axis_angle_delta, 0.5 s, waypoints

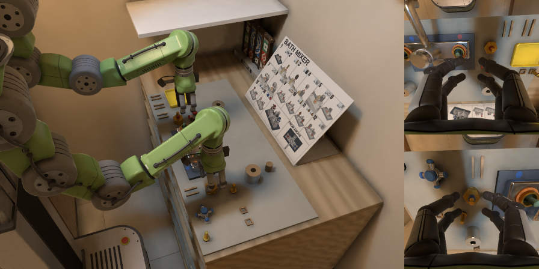R 498 -127 70, 0 0 -100, 0 100 0, 40, tips 19 -28 147, 18 28 147, -18 28 147, -18 -28 146. L 504 161 139, 0 1 -100, 6 100 1, 23, tips 19 19 147, 18 -20 147, -18 -20 147, -18 20 147. Base. Camera 280 -682 896, 22 66 -72, 95 -32 0

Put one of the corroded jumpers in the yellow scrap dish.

right position: 6.0 -4.0 8.0; rotation: 0.00 1.00 -0.05 0.2; gripper: 4.2; thumb: 0.0 -0.1 0.0; index: 0.0 0.1 0.0; middle: 0.0 0.1 0.0; ring: 0.0 -0.1 0.0
left position: -0.1 -16.5 0.6; rotation: -0.02 0.01 -1.00 9.9; gripper: 2.4; thumb: 0.0 0.0 0.0; index: 0.0 0.0 0.0; middle: 0.0 0.0 0.0; ring: 0.0 0.0 0.0
base: 0.0 0.0 0.0
